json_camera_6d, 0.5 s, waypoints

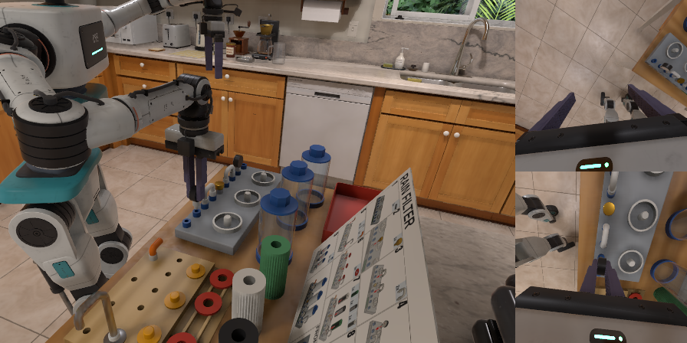R -153 55 810, -6 88 47, 93 23 -30, 17. L -158 -362 1173, -5 88 47, 35 46 -82, 128. Base. Camera 536, 5 -88 -47
{"right": {"position": [-0.153, 0.055, 0.810], "rotation": [0.373, -0.415, 0.830, 0.926, 0.228, -0.302], "gripper": 0.017}, "left": {"position": [-0.158, -0.362, 1.173], "rotation": [0.934, -0.123, 0.335, 0.353, 0.456, -0.817], "gripper": 0.128}, "base": [0.000, 0.000, 0.000]}

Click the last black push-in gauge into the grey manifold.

{"right": {"position": [-0.153, 0.058, 0.814], "rotation": [0.373, -0.422, 0.826, 0.926, 0.226, -0.303], "gripper": 0.000}, "left": {"position": [-0.158, -0.363, 1.172], "rotation": [0.934, -0.124, 0.334, 0.353, 0.455, -0.817], "gripper": 0.128}, "base": [0.000, 0.000, 0.000]}
